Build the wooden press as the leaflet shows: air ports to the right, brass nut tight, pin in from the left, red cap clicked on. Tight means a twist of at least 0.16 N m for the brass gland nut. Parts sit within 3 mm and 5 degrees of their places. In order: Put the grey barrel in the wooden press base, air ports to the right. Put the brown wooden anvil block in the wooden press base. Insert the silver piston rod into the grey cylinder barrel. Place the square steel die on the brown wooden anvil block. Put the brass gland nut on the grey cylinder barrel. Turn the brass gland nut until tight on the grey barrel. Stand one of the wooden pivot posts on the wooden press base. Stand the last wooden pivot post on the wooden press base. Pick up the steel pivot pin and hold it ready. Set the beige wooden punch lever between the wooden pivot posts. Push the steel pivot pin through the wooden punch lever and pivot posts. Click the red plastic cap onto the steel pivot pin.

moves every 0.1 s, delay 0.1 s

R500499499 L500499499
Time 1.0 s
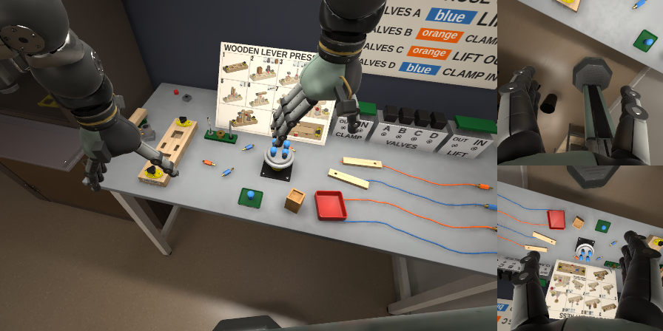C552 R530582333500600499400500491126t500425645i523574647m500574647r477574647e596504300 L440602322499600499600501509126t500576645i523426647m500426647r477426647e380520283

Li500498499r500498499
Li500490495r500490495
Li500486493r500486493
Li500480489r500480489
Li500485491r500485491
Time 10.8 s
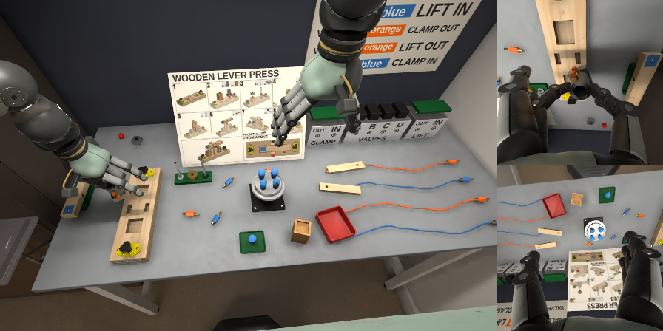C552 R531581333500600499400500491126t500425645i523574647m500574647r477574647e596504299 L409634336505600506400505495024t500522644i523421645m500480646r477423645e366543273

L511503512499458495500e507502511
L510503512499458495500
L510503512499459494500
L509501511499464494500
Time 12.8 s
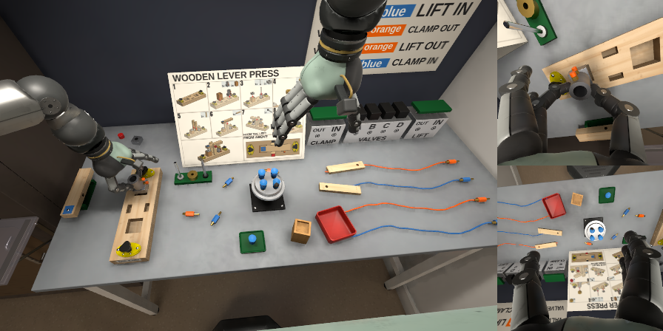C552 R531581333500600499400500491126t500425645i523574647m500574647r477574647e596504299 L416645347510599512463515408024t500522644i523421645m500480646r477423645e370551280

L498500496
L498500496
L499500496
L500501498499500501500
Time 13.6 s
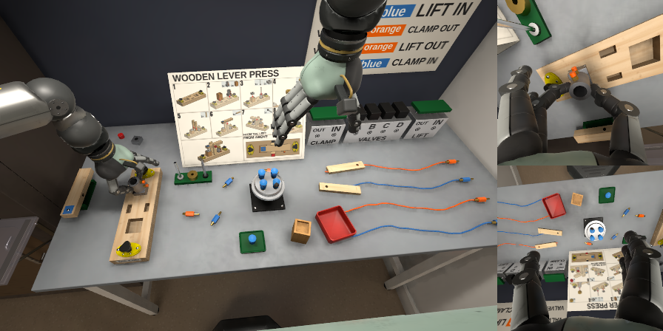C552 R531581333500600499400500491126t500425645i523574647m500574647r477574647e596504299 L416647346506599508462510408024t500522644i523421645m500480646r477423645e372552283

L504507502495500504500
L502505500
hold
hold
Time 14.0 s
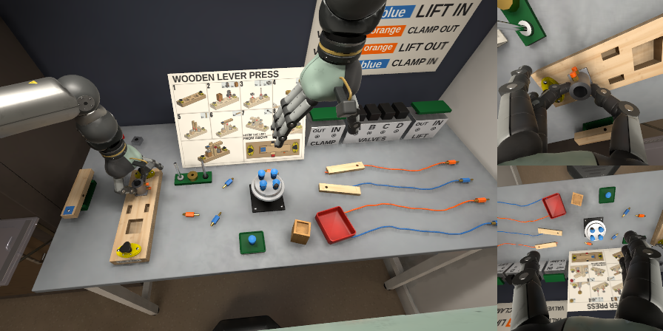C552 R530582333500600499400500491126t500425645i523574647m500574647r477574647e596504299 L416651347500600500462501408024t500522644i523421645m500480646r477423645e378552290

hold
Lt500481493m500530486
L501500499t500493498m500511496
Lt500501500m500500501
Lm500499500
hold
Lt500501500m500500499
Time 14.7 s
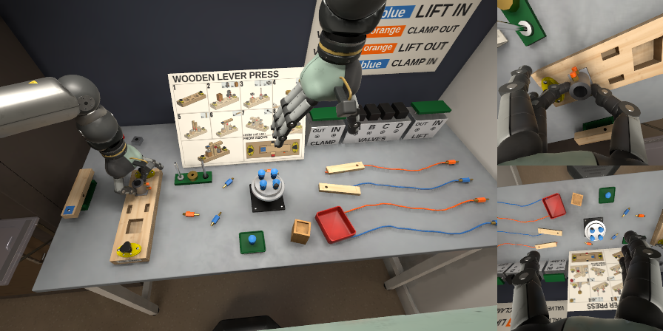C552 R530582333500600499400500491126t500425645i523574647m500574647r477574647e596504300 L417651347500600501462501408028t500524644i523421645m500479647r477423645e378552290

Lt500503500i500497499m500497500r500497499
Lt500508500i500490495m500492500r500490495
Lt500512500i500486492m500489500r500486493
Lt500508500i500488493m500492500r500486492
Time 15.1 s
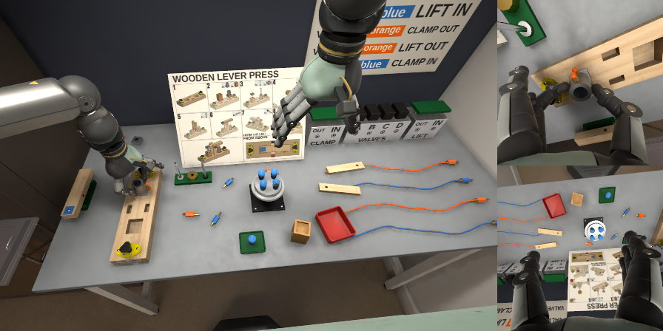C552 R530582333500600499400500491126t500425645i523574647m500574647r477574647e596504300 L417651347500600501462501408037t500528644i523415642m500474646r477417642e378552290

Lt500504500i500491493r500488492
R502499500 L500495499t500502501i500493495m500498500r500489492
R507499507e498496498 L501479499t500504501i500494495m500495500r500491493e502480501
R512500515e497491494 L505466497500503500500t500508501i500494495m500492501e504466501
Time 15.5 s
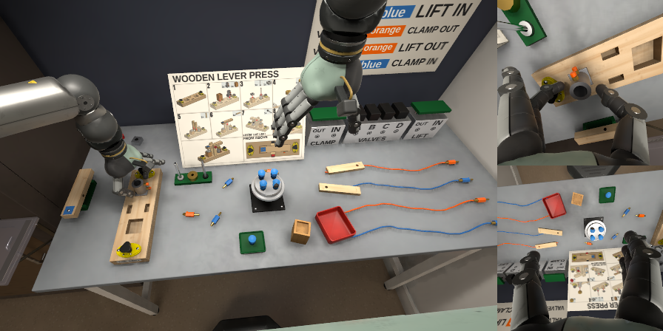C552 R531582333500600499400500491126t500425645i523574647m500574647r477574647e597504299 L417649347500600501462501408050t500535644i523406636m500467646r477401633e378552290

R518500523e496488492 L520471493500514499500m500493500e507473504
R523499528e494487493 L536485488500526498500i500496497e510487508
R524499531e491487494 L549490485500535497500m500498500e514493512
R523500529e488489496 L555490483500540496500i500496497e517493514
